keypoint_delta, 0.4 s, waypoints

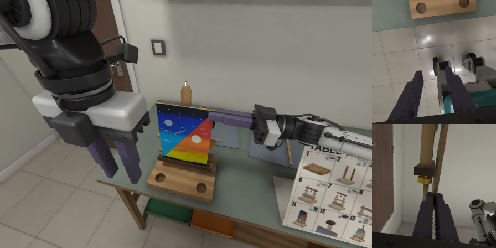R 78 266 360, -97 -3 25, -25 -5 -97, 5. L -120 258 164, 0 100 0, 97 0 -24, 40. Base. Head 15 40. Camera 1379, 0 64 77, 100 0 0

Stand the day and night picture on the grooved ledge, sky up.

R501500501504501514496499485 B500500500 E500500
